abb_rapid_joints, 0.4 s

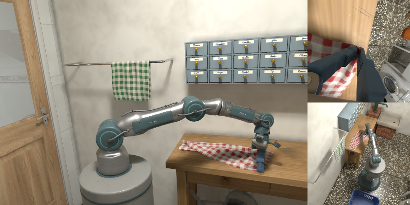R joints 107 72 39 -14 78 -138, -233 -681 863, -18 21 -96, -55 79 27, 8. Torso joints 186. Camera -977 181 1509, 90 -37 -25, -40 -92 -7
MoveAbsJ [106.7,71.6,39.5,-13.6,77.8,-138.0], vmax, fine, tool0;
g_MoveTo 7.9;
Set_torso [186.2];

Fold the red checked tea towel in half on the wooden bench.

MoveAbsJ [105.6,75.6,31.8,-15.2,83.3,-137.6], vmax, fine, tool0;
g_MoveTo 0.0;
